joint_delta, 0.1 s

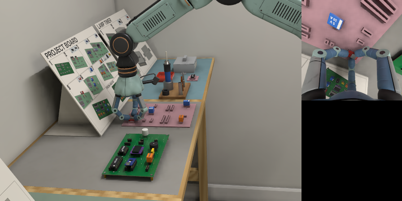R joints 7 44 68 1 58 -91, 597 -76 862, 0 0 -100, 12 99 0, 17, tips 0 -17 132, 15 8 133, -13 7 133. Torso joints 230. Camera 397 1049 1354, 11 -93 -36, -99 -9 -8

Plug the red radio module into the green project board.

R500500500500499500485t500503499i496498497m503499497
